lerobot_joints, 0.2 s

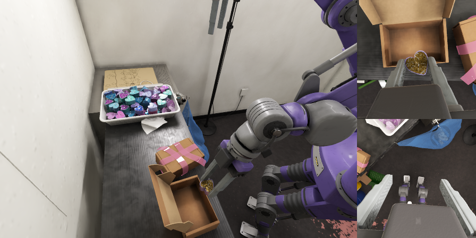R joints -19 41 52 -2 83 19, 550 9 386, 0 0 -100, 0 -100 0, 80. L joints 28 6 131 -5 63 24, 352 423 113, 24 29 -93, 77 -64 0, 36. Torso joints 291. Camera 331 677 566, 33 -66 -68, -86 -50 6
{"right_j1.pos": -18.8, "right_j2.pos": 40.8, "right_j3.pos": 52.1, "right_j4.pos": -2.4, "right_j5.pos": 82.9, "right_j6.pos": 18.9, "right_grip.pos": 100, "left_j1.pos": 28.4, "left_j2.pos": 5.9, "left_j3.pos": 130.9, "left_j4.pos": -5.2, "left_j5.pos": 63.2, "left_j6.pos": 24.2, "left_grip.pos": 45, "t1.pos": 291.1}

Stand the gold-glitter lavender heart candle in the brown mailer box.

{"right_j1.pos": -18.8, "right_j2.pos": 41.2, "right_j3.pos": 51.8, "right_j4.pos": -2.5, "right_j5.pos": 82.9, "right_j6.pos": 18.9, "right_grip.pos": 100, "left_j1.pos": 29.7, "left_j2.pos": 9.8, "left_j3.pos": 132.9, "left_j4.pos": -4.5, "left_j5.pos": 63.1, "left_j6.pos": 22.7, "left_grip.pos": 33, "t1.pos": 291.1}
